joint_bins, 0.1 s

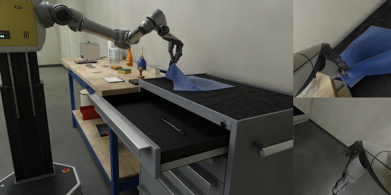R joints 91 80 -66 132 -103 81 -105, 479 -201 361, 0 0 -100, 100 0 0, 104, tips 9 -10 133, 25 112 135, 7 113 135, -11 113 131. L joints -7 68 18 104 36 -100 78, 420 754 216, -1 -4 -100, -15 -99 4, 0, tips 17 -43 135, 26 -55 136, 6 -56 135, -11 -52 132. Torso joints 814. Camera 1473 69 361, -86 43 -27, 44 90 0

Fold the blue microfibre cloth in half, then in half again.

128 128 128 128 128 128 128 255 128 128 128 128 128 128 128 128 128 128 128 128 130 128 129 116 132 130 124 0 128 128 128 128 128 128 128 128 128 128 128 128 128
